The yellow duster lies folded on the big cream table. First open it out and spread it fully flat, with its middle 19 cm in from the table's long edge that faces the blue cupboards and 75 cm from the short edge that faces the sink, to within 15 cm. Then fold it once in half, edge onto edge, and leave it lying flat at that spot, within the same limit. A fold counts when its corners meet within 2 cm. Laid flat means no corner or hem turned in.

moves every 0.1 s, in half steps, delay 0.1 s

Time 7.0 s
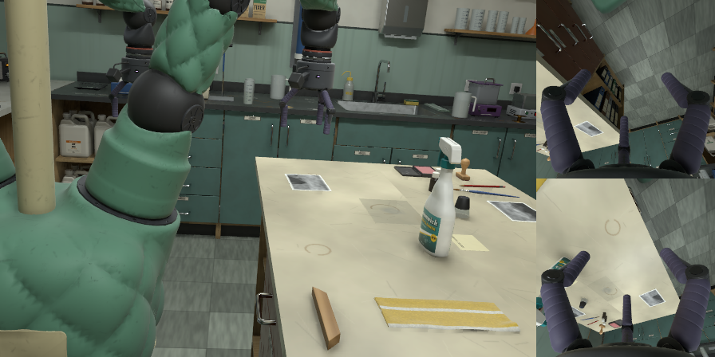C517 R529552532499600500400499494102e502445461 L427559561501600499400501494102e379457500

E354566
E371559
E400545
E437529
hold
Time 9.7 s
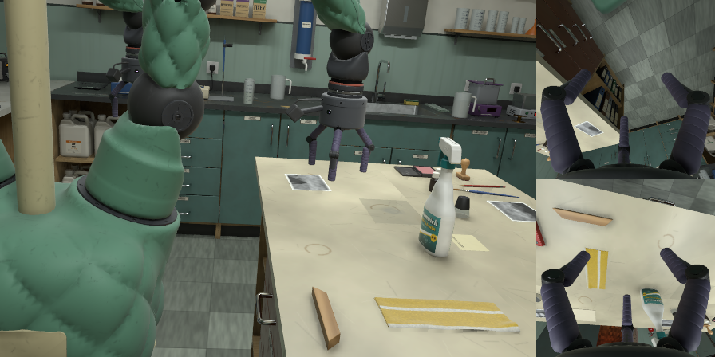C517 R539563481499600501432498573102e488440446 L427559561501600499400501494102e379457500

R505510439498528499500
R502506457498518499500
hold
hold
hold
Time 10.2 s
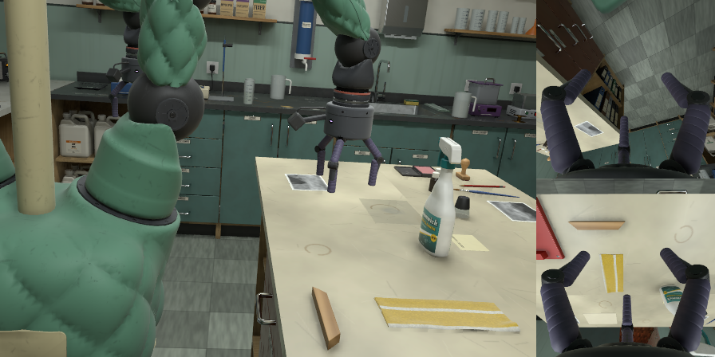C517 R540565473499600501442499581102e486439447 L427559561501600499400501494102e379457500

R499496497
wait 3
R497494497
hold
hold
R497496497
R497496497
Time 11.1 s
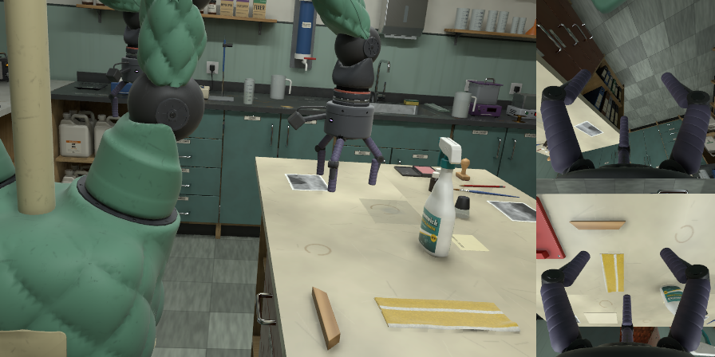C517 R540565473500600501442499581102e486439447 L427559561501600499400501494102e379457500

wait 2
R515508491500506500496
R534522489500512500493
R555538485500518500500
R566548484500522500489
R578554482501524498500
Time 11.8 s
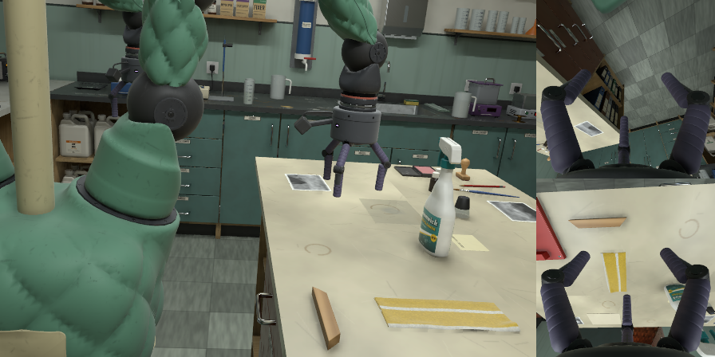C517 R545569471499600501447499585100e495442450 L427559561501600500400501494102e379457500

R585558481501528498493
R593562478501530498500
R598566476501532498496
R599568474501530498500
R598568476499530497500
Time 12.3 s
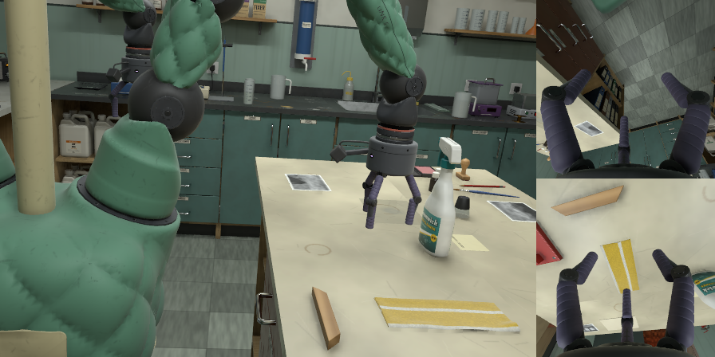C517 R564582468499600501465498594083e514452454 L427559561501600500400501494102e379457500

R593562478499528497500
R586556484499526497495
R574548487501522498500
R560540489501518498500
R539526491501512498500
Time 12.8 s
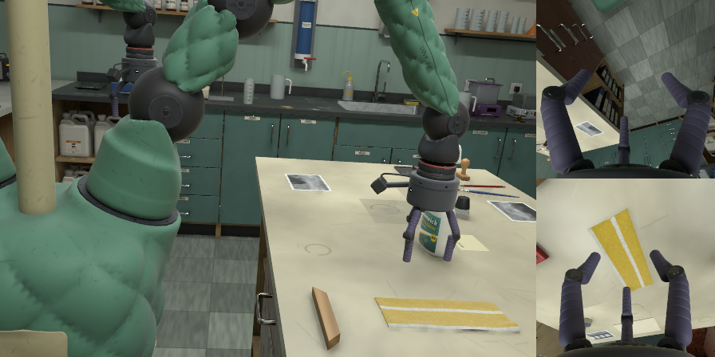C517 R582594465499600501483499598078e530464456 L428559561501600500400501494102e379457500

hold
hold
hold
hold
hold
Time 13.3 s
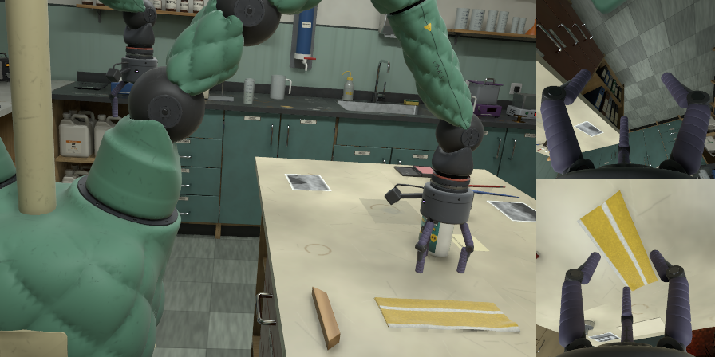C517 R585597464500600501487499599078e532466456 L427559561501600499400501494102e379457500

R505514498500504500495
R512530497500506500488
R520548496500508500500
R523554497500508500482
R525556498500508500500
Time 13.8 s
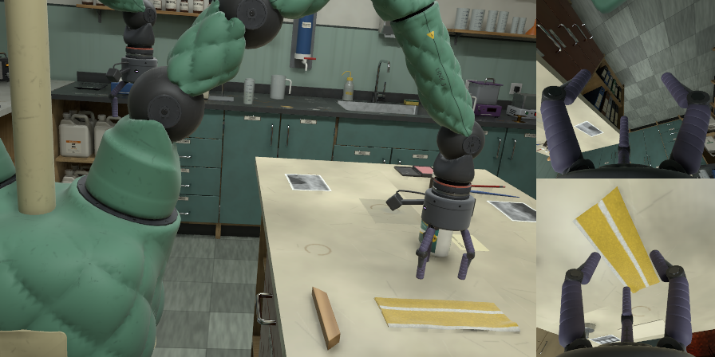C517 R588602464500600501490499599076e536472456 L427559561501600499400501494102e379457500

R522550499501508498500
R513532499
R507516499
R501502498
hold
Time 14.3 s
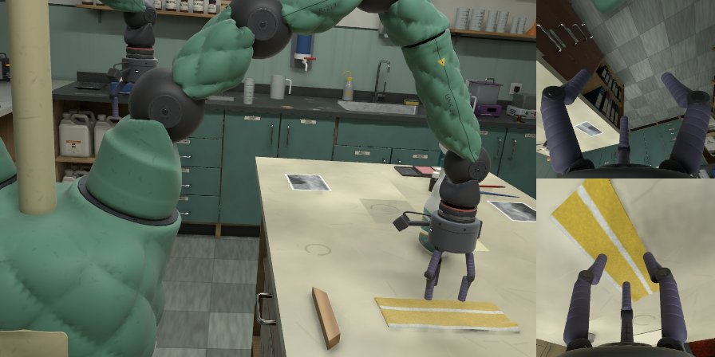C517 R591610464500600501494499600060e541478457 L428559561501600500400501494102e379457500

hold
hold
R499504497
R498514495
R499524493
R498530490
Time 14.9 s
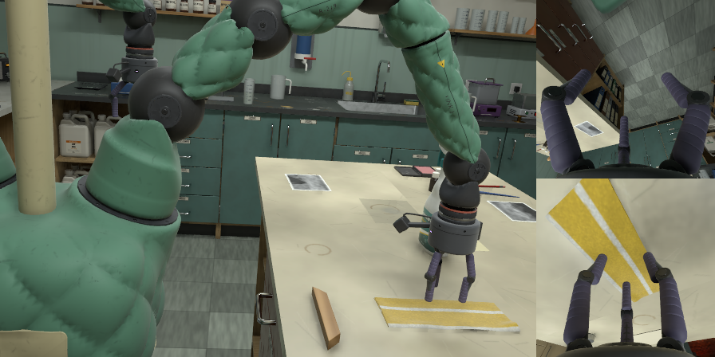C517 R591612464500600501494499600060e541479456 L427559561501600499400501494102e379457500

R500530491
R500528489
hold
R498508495
hold
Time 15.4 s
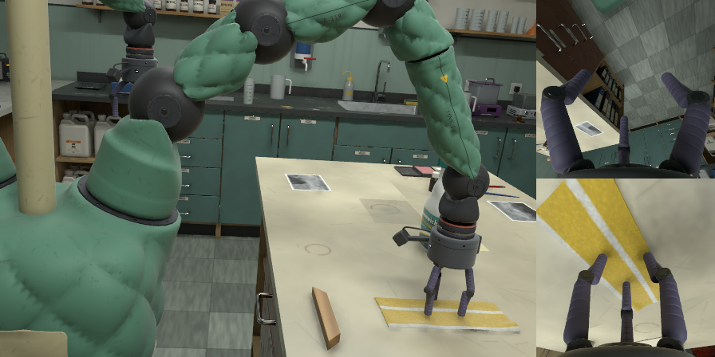C517 R592618463500600501494499600060e544483456 L428559561501600499400501494102e379457500

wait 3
R499498497
R499500497
R497502497
R497504497
hold
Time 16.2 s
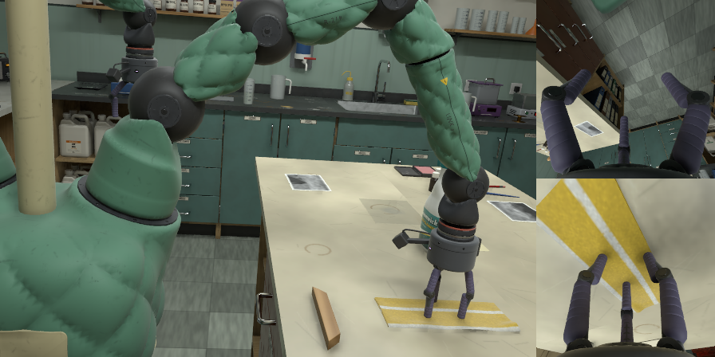C517 R592619462500600501494499600060e544484456 L427559561501600499400501494102e379457500

hold
R497500497500500500496
R498500495500500500492
hold
R499500493500500500490
hold
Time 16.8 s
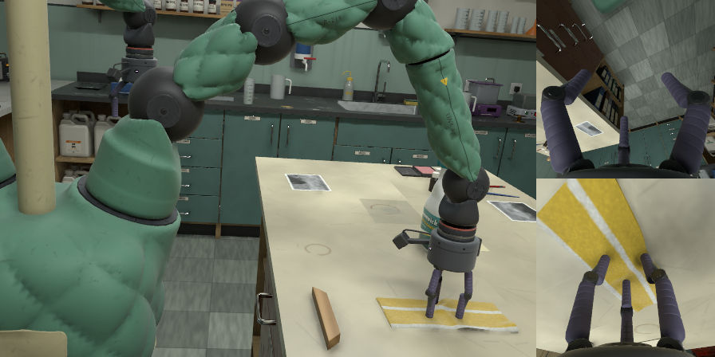C517 R592618462500600502494498600049e544483456 L427559561501600499400501494102e379457500

R496500494499500502497
R496500494
R496502494498500499497
R496502494
hold
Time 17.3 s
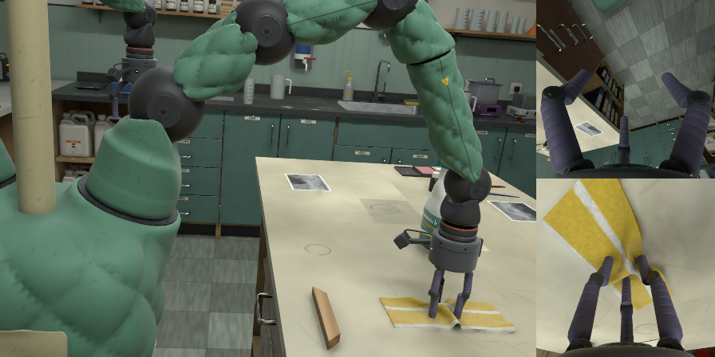C517 R592618462500600501494499600040e544483456 L427559561501600499400501494102e379457500

hold
hold
R496502498499500502505
R495504502499500502510
R495504506
R493504510500500500514
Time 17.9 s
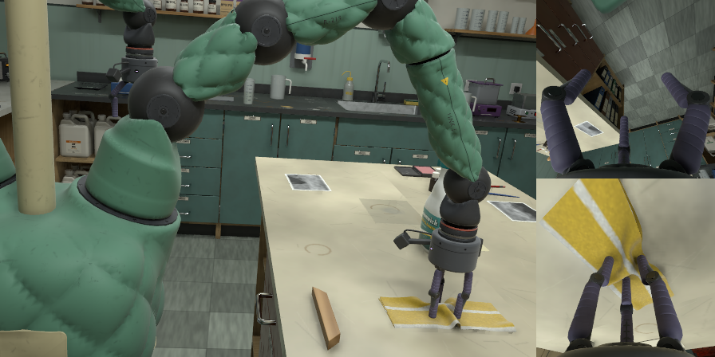C517 R592618462500600501494499600043e544484456 L427559561501600500400501494102e379457500

R492502514
R489502515500500500504
R489502515
R492500514500500500503
R492502514
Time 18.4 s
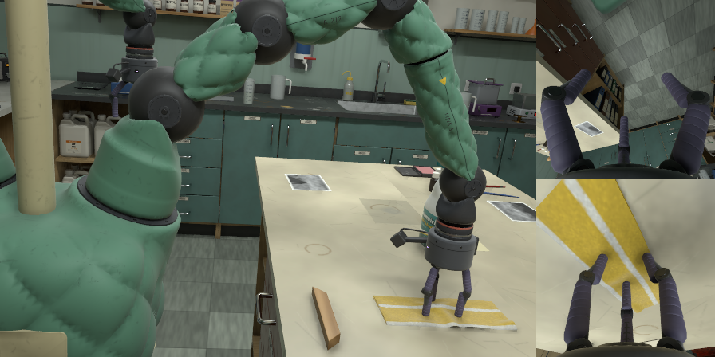C517 R591619465500600501494499600061e544484457 L427559561501600499400501494102e379457500

R491500516
R485500524
R477500531
R471498540
R469498545
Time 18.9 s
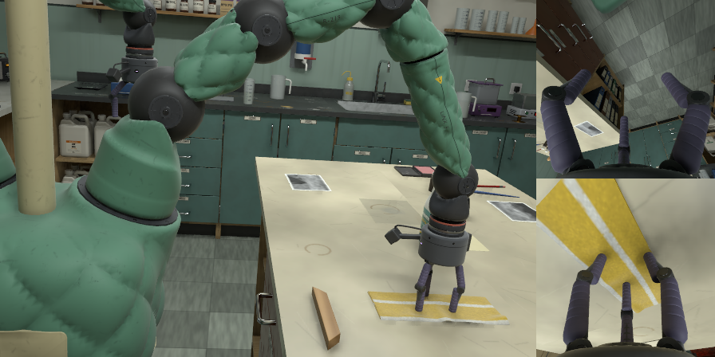C517 R588619470501600501494499600061e543483460 L427559561501600500400501494102e379457500

R466498546
R467498544
R469498545
R469498545
R471498546
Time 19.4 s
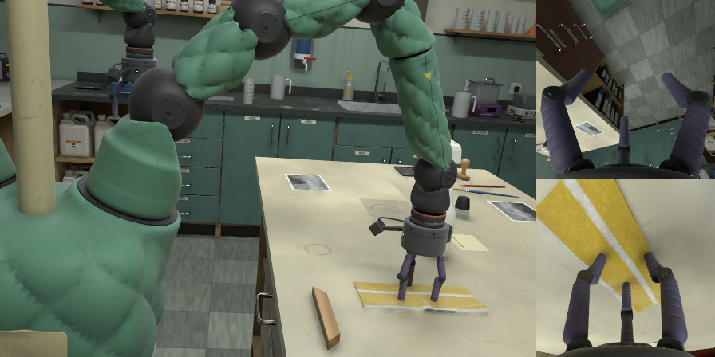C517 R582619479500600501494499600061e541481464 L427559561501600500400501494102e379457500

R472498542
R480498530
hold
hold
hold
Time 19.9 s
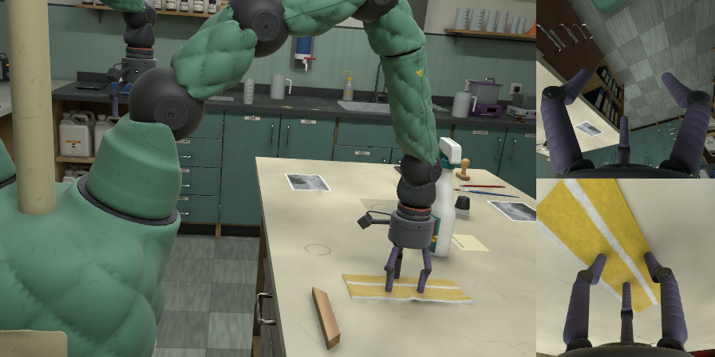C517 R579619485500600501494499600061e540481467 L427559561501600499400501494102e379457500

hold
R491498509
R487500520
R480500535
R476500544
R471500550
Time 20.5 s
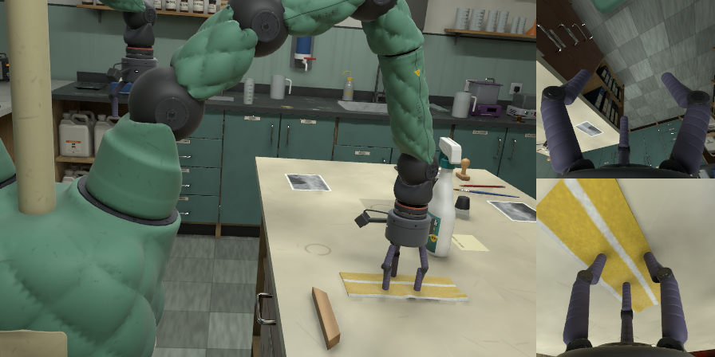C517 R577619488500600501494499600061e539481469 L427559561501600500400501494102e379457500

R469500554
R465500559
R462500564
R462500566
R461500568
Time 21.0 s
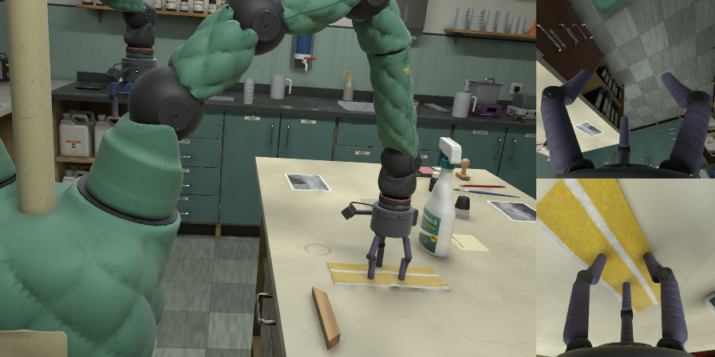C517 R571619499500600501494499600061e537480474 L427559561501600500400501494102e379457500

R458500569
R457500571
R454500574e493506545
R456498574
R457496573
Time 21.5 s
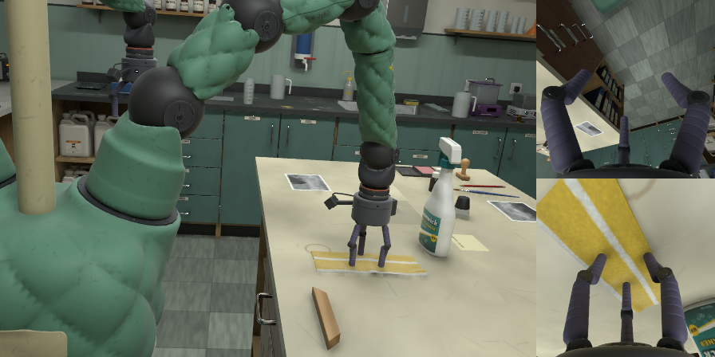C517 R563619514500600501494499600061e534481483 L427559561501600500400501494102e379457500

R457494571
R458494569
R457496566
R461498563
R464498561
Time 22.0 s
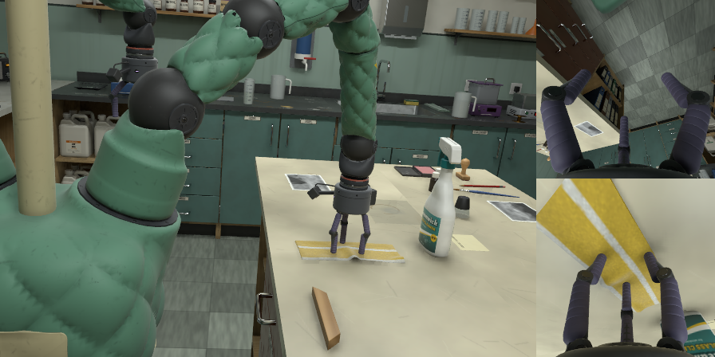C517 R554618528500600501494499600061e531482490 L427559561501600500400501494102e379457500

R470498557
R472498553
R473498545
R475498537
R481498522
